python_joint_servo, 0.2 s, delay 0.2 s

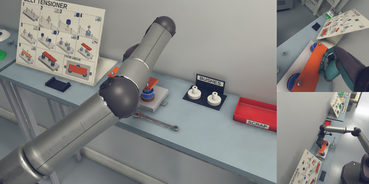R joints 32 66 66 47 -21 84 -82, 666 5 959, 1 0 -100, 0 100 0, 2, tips 19 34 106, 20 57 109, 7 45 63, -10 42 56, -22 42 51. Torso joints 606. Base. Camera -100 -523 1641, 64 43 -64, 52 -85 -6
arm.servo_j([0.557, 1.153, 1.159, 0.817, -0.360, 1.463, -1.428])
arm.gripper.move(0.002)
arm.move_thumb(0.019, 0.034, 0.106)
arm.move_index(0.020, 0.057, 0.109)
arm.move_middle(0.007, 0.045, 0.063)
arm.move_ring(-0.010, 0.042, 0.056)
arm.move_little(-0.022, 0.042, 0.051)
torso.move(0.606)
base.move(0.000, 0.000, 0.000)

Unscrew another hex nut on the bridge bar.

arm.servo_j([0.456, 1.213, 1.156, 0.630, -0.388, 1.679, -1.621])
arm.gripper.move(0.000)
arm.move_thumb(0.019, 0.044, 0.101)
arm.move_index(0.021, 0.047, 0.102)
arm.move_ring(-0.010, 0.042, 0.057)
arm.move_little(-0.021, 0.041, 0.052)
